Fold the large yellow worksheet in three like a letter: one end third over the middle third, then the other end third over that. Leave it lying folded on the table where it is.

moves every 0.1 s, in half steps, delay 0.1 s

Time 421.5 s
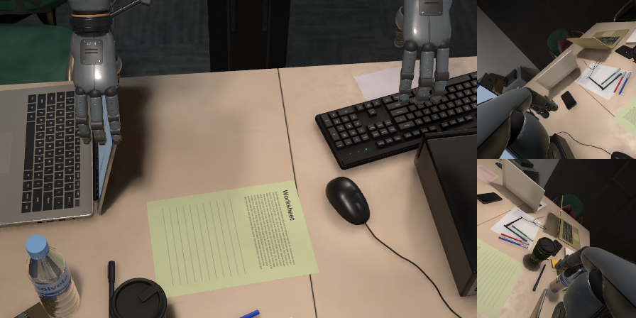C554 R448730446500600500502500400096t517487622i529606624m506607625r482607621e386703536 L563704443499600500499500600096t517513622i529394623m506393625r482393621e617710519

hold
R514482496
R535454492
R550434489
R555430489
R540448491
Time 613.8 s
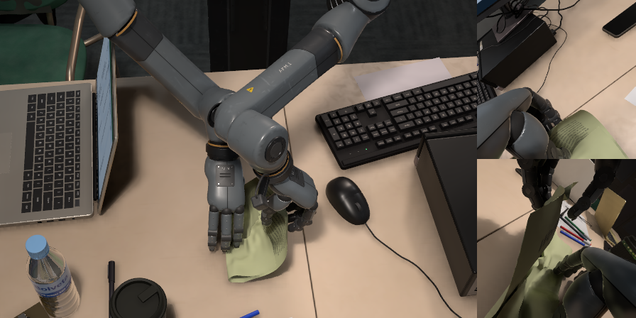C554 R496796433494600497503497400094t518491622i528597626m506606624r482607621e435692491 L516774418469595498405469492029t516476624i526430625m506430625r485430621e553716496

Ri500500499
Ri500499500
Ri500498501
Rt500501500i500497501
Ri500496501
Ri500495501
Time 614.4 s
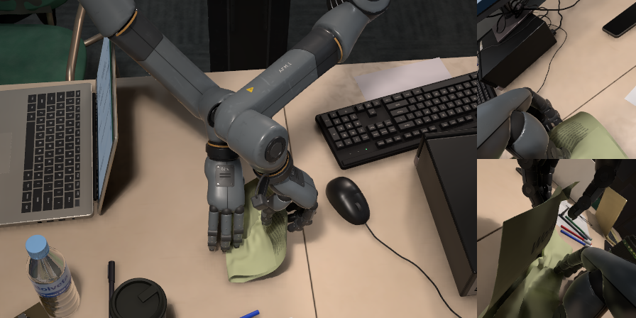C554 R496796433494600498504498400094t518492622i528598625m506606624r482607621e435692491 L516774418469595498405469492029t516476624i526430625m506430625r485430621e553716496

hold
Rt499501501i499495502
Ri499494502
hold
Rt500501500i500496500
Ri500497500
Ri500498500
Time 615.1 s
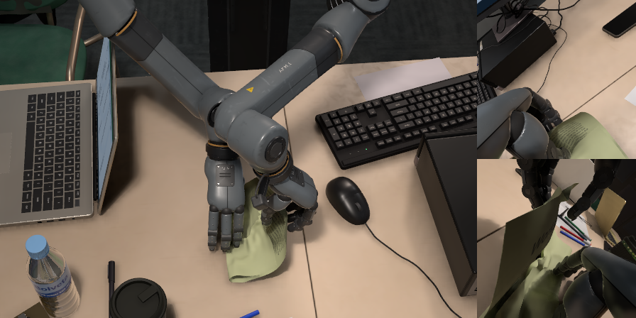C554 R496796433494600497504497400093t517491622i528596626m506606624r482607621e435692491 L516774418469595498405469492029t516476624i526430625m506430625r485430621e553716496

hold
Rt500502501
hold
hold
Rt500501500
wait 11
Ri500496501
hold
hold
Rt501501500
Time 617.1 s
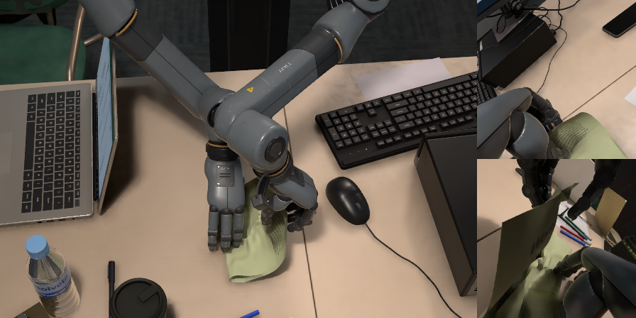C554 R496796433494600497504497400093t518492622i528597626m506606624r482607621e435692491 L516774418469595498405469492029t516476624i526430625m506430625r485430621e553716496

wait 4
Ri500497500
hold
Ri500497501
hold
Ri499495501
Ri500497500
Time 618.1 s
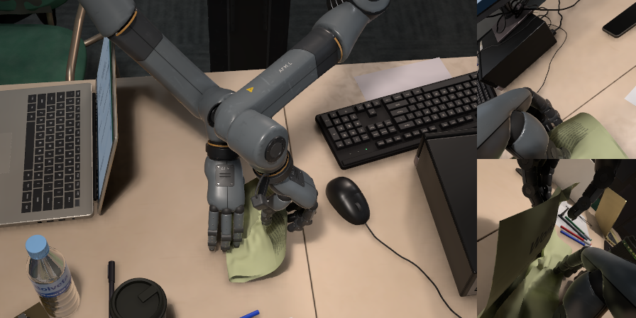C554 R496796433494600497504497400093t518492622i528597626m506606624r482607621e435692491 L516774418469595498405469492029t516476624i526430625m506430625r485430621e553716496

Rt500501500i500498500
hold
hold
hold
Ri500497501
Ri500496501
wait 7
Rt499501501
hold
hold
Rt500501500
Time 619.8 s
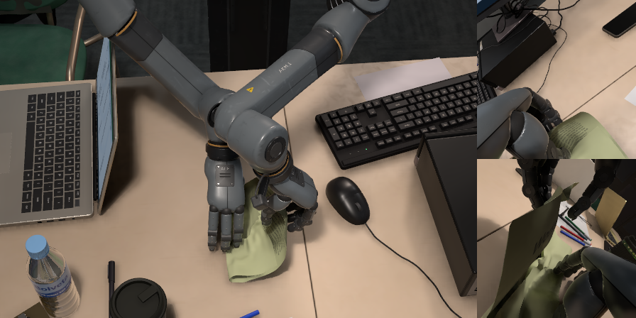C554 R496796433494600497504498400094t517491622i528597626m506606624r482607621e435692491 L516774418469595498405469492029t516476624i526430625m506430625r485430621e553716496

hold
hold
L502504499501500497500t501497500i500501500m500501500r500505500
L504506500t501491498i500504499m500502499r501506500
L506506498501502497500t500496500i500505500m500505500r500504499
Rt501501500 L506506498500502496500t500493498i500504499m500502499r500503499
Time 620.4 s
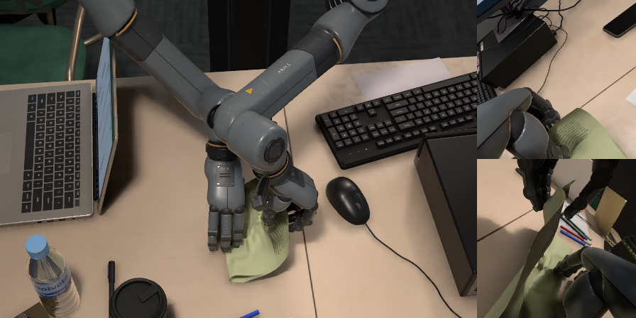C554 R496796433494600497504498400094t517491622i528597626m506606624r482607621e435692491 L517775418470595498405470492021t517470623i525433624m506432624r486435621e552716496

L504504500500502496500t500501500i500500501m500501500r500502500
L504504500501502497500t500498500i500504500m500504500r500504500
L504504500501502497500t500500501m500503501r500504500
L503504498501502497500t500498501i499506500m500504501r500505500
L502502499501502497500t500497500i500504500m500505500r500504500
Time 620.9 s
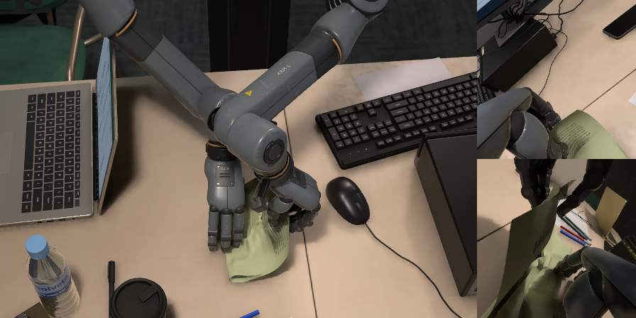C554 R496796433494600497504497400094t517492622i528597626m506606624r482607621e435692491 L518776418473596498404473494014t517468623i525438624m506437625r486440621e552716496

L502502499500502496500t500496500i500505500m500506500r500505500
Lt500496500i499505500m500506500r500505500
Rt500506502i499493502m500496501r500495500 Lt500496500i500505500m500505500r500505500
Rt500502501i500497501m500501501r500501500 L499502498501500497500t500496500i499506500m500506500r500505500
Rm500502500r500502500 L499504498t500496500i499506500m500506500r500505500
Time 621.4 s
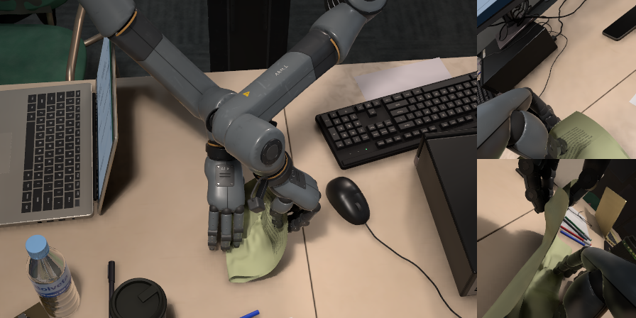C554 R496796433494600497504497400091t517493623i528596626m506605625r482604621e434692491 L519776418476597499403476495000t517462623i524446625m506446625r487448621e551716496

Rt501500500i500499500 L494510499501500497500t500496500i499506499m500506500r500504500
Ri500500499 L494516499501500497500t500495500m500505499
Rt501499500 L492516498501500497500t500495498m500503498
R499510503501500502500i500501500 L492514498t502481493i499513495m500506496
Ri500500501 L489510498t504469485i498520491m500510494
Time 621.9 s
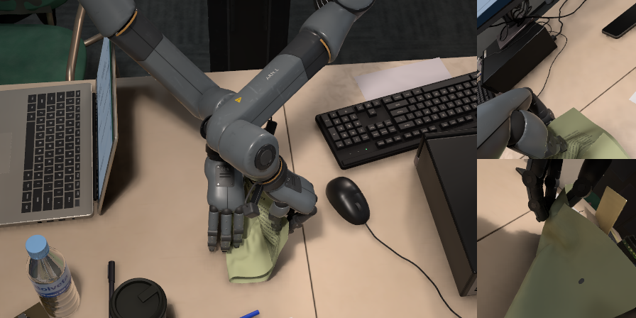C554 R496796433493600498503498400094t517492622i528598625m506607624r482607621e435692491 L518779418478598499402478495000t517462624i524449625m506450625r487452621e547715497

Ri500498501 L488508496t505464482i498523489m500512494
Ri500499500 L486508497
R498510501 L483506496499500503500
Ri500500499 L489504498
hold
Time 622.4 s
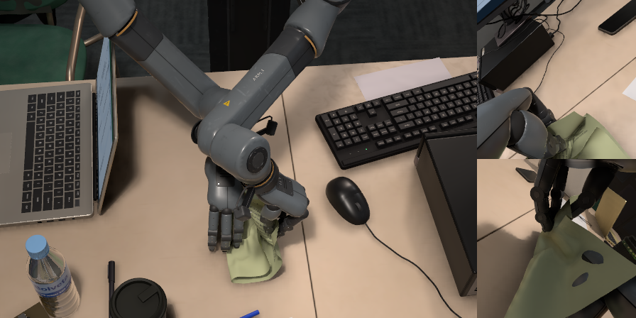C554 R496796433493600497504498400096t518491622i528598625m506607624r482607621e435692491 L514780418477597499403477495000t516461624i524449625m506451625r487452621e539712498

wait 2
Ri500498501
Rt500501500i500497501
Ri500496501
Ri500495501
hold
Ri499494502
hold
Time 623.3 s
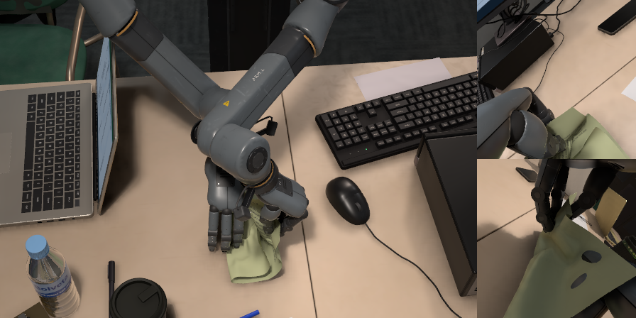C554 R496796433493600498503498400096t517491622i528598625m506607624r482607621e435692491 L514780417477597499403477495000t516461624i524449625m506451625r487452621e538712498

Ri499493502
Ri500495500
Ri500496500
Ri500498500
hold
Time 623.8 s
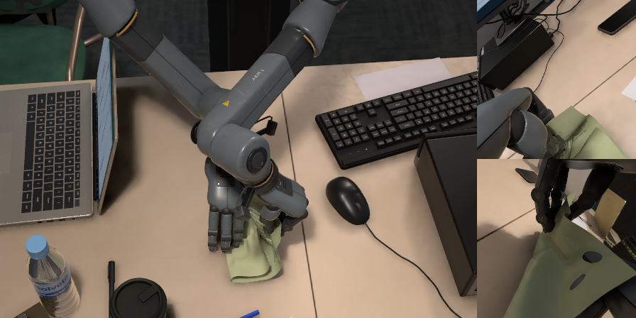C554 R496796433493600497503497400095t517490622i528596626m506607624r482607621e435692491 L514780417477597499403477495000t515460624i524449625m506451625r487452621e538712498

Ri500497501
Ri499495501
hold
Ri500496501
hold
Ri500497501
Ri500498500
Ri500499500
Ri500500499
Ri500498500
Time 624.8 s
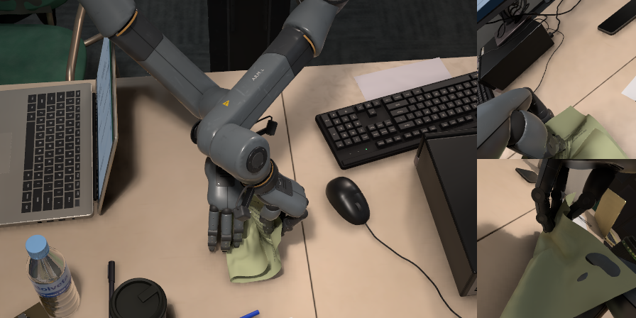C554 R496796433493600497503497400095t517491622i528597626m506607624r482607621e435692491 L514780417477597499403477495000t515460624i524449625m506451625r487452621e538712498

Ri500499500
Ri500497501
hold
Ri500495501
Ri500495501
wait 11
Ri499495501
hold
hold
hold
hold
Rt500502500
Ri500496501
hold
Rt500502501
Ri500497500
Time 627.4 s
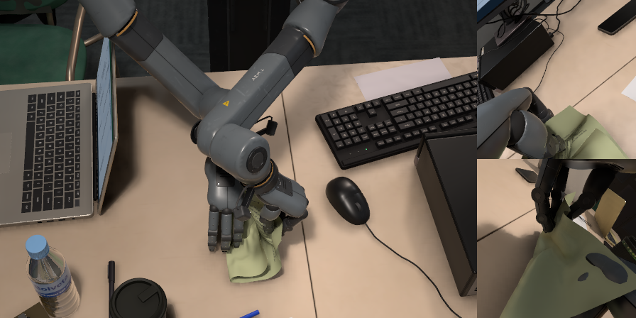C554 R496796433493600497504497400094t517491622i528596626m506607624r482607621e435692491 L514780417477597499403477495000t515460624i524449625m506451625r487452621e538712498

Ri500498500
Ri500499500
Rt500501500i500498501
hold
Lt507465482
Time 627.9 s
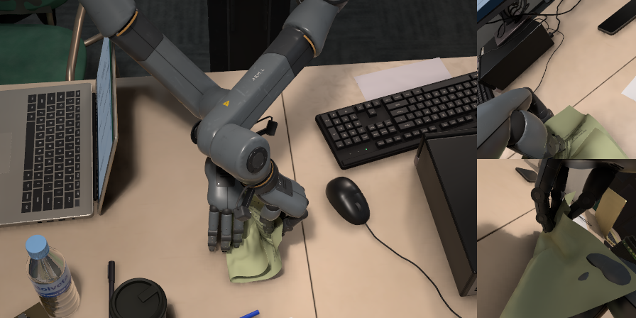C554 R496796433493600497503498400094t517491622i528597626m506607624r482607621e435692491 L514780417477597499403477495000t515460624i524449625m506451625r487452621e538712498

Ri500498500
Ri500499500
hold
Rt501501500i500499500
hold
Ri500499500
Ri500499500
hold
hold
Ri500497501
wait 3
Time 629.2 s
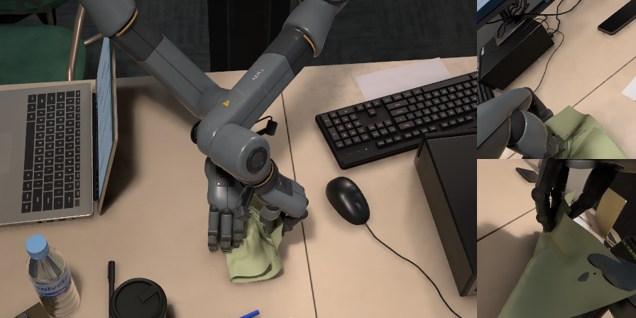C554 R496796433493600497504497400095t517491622i528597626m506607624r482607621e435692491 L514780417477597499403477495000t515460624i524449625m506450625r487452621e538712498

hold
hold
hold
hold
hold
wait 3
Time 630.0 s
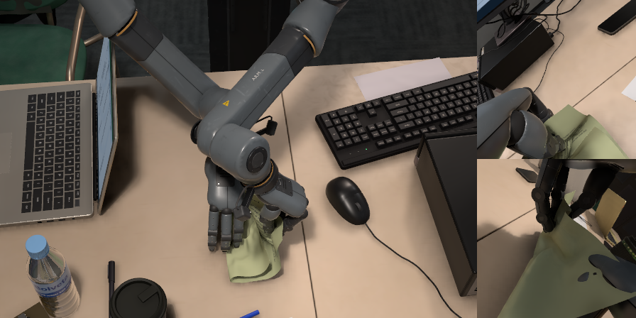C554 R496796433493600497504497400095t517491622i528597626m506607624r482607621e435692491 L514780417477597499403477495000t515460624i524449625m506450625r487452621e538712498

Lm500512493
hold
hold
hold
hold
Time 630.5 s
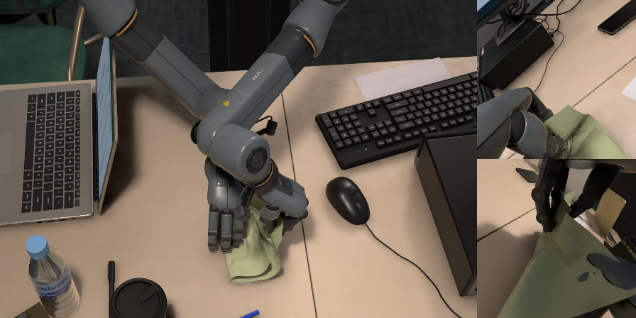C554 R496796433493600497504497400095t517491622i528597626m506607624r482607621e435692491 L514780417477597499403477495000t515460624i524449625m506450625r487452621e538712498

hold
hold
hold
hold
hold
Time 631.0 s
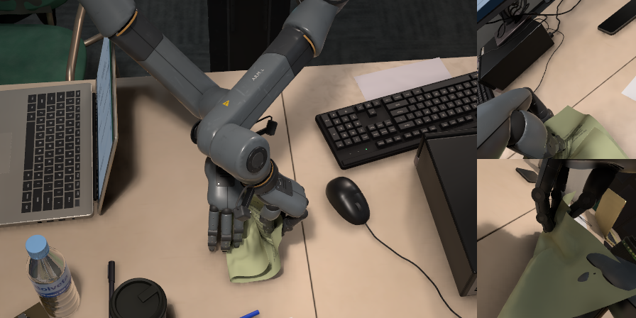C554 R496796433493600497504497400095t517491622i528597626m506607624r482607621e435692491 L514780417477597499403477495000t515460624i524449625m506450625r487452621e538712498

hold
hold
hold
hold
hold
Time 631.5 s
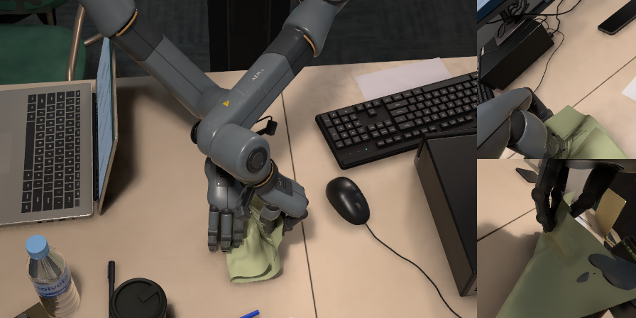C554 R496796433493600497504497400095t517491622i528597626m506607624r482607621e435692491 L514780417477597499403477495000t515460624i524449625m506450625r487452621e538712498

hold
hold
hold
hold
hold
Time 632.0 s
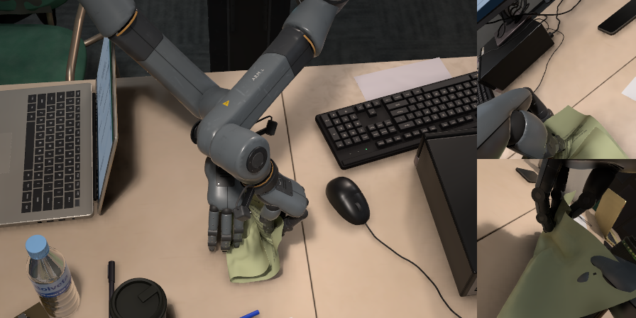C554 R496796433493600497504497400095t517491622i528597626m506607624r482607621e435692491 L514780417477597499403477495000t515460624i524449625m506450625r487452621e538712498

hold
Rt501501500i500498500
hold
hold
R498506501507500500500
R499504498513502501500i500497501
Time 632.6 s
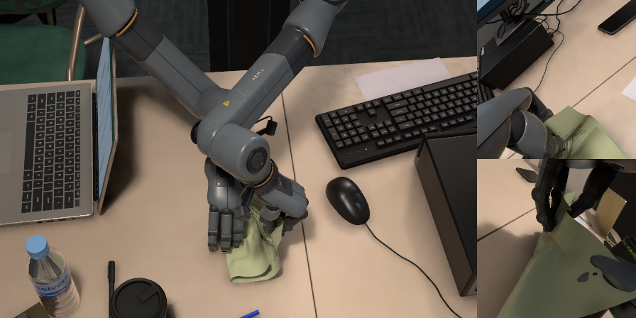C554 R496796433493600498504498400095t518491622i528598625m506607624r482607621e435692491 L514780417477597499403477495000t515460623i524449625m506450625r487452621e538712498

R499502498517502501500t500499501i500496501
R500500500517502501500t499496500
R500502500513500501500t499496500i500496501
R500504500508500502500
R499506503i500496501
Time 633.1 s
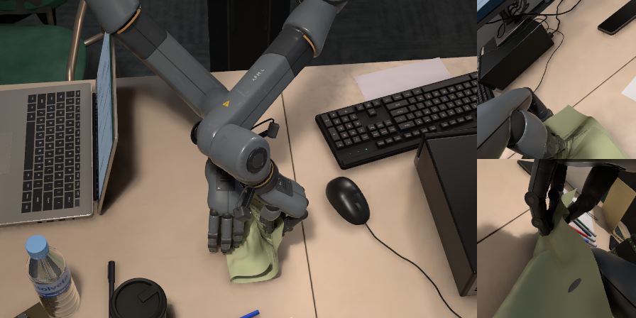C554 R497795433493599508503508400096t517487622i528596626m506607624r482607621e437689490 L514781417477597499403477495000t515460623i524450625m506449626r487452621e538712498

R498506504504500500500
hold
hold
Ri500497500
hold
Ri500498500
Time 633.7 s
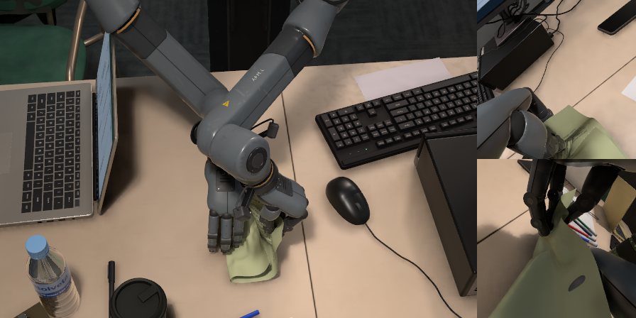C554 R496795433493599509503509400096t517487622i528596626m506607624r482607621e437689490 L514781417477597499403477495000t515460623i524450625m506449626r487452621e538712498

Ri500496501
hold
hold
hold
Ri500497501
hold
hold
R499508503
Ri500498500
Ri500499500
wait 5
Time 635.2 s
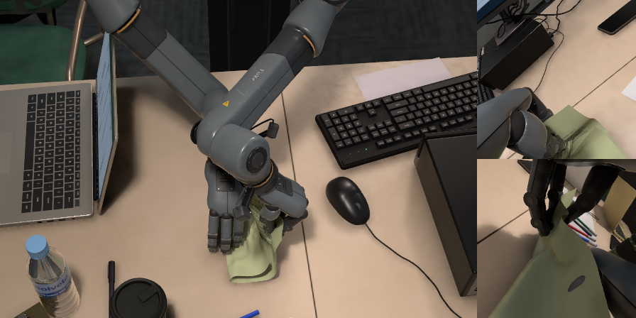C554 R497795433493599508502509400096t517487622i528597626m506607624r482607621e437689490 L514780417477597499403477495000t515460623i524450625m506449626r487452621e538712498

Ri500499500
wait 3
Ri500498501
hold
Ri500499500
Ri500501499
Ri500502499
Ri500500501
